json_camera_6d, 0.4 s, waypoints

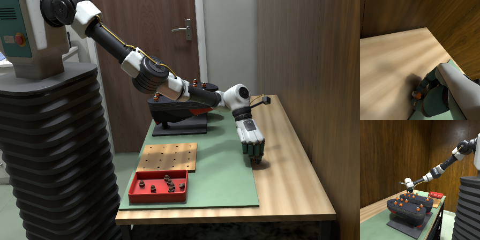R 258 132 1251, 9 92 38, 27 35 -90, 6, tips 15 30 125, 16 60 126, 6 43 74, -10 41 65, -21 39 59. Base. Camera 1439, -9 -92 -38
{"arm": {"position": [0.258, 0.132, 1.251], "rotation": [0.959, -0.182, 0.216, 0.268, 0.347, -0.899], "gripper": 0.006, "thumb": [0.015, 0.030, 0.125], "index": [0.016, 0.060, 0.126], "middle": [0.006, 0.043, 0.074], "ring": [-0.010, 0.041, 0.065], "little": [-0.021, 0.039, 0.059]}, "base": [0.000, 0.000, 0.000]}

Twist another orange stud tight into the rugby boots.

{"arm": {"position": [0.258, 0.127, 1.250], "rotation": [0.959, -0.182, 0.216, 0.268, 0.348, -0.898], "gripper": 0.000, "thumb": [0.016, 0.045, 0.120], "index": [0.019, 0.044, 0.120], "middle": [0.007, 0.043, 0.068], "ring": [-0.010, 0.041, 0.061], "little": [-0.020, 0.039, 0.055]}, "base": [0.000, 0.000, 0.000]}
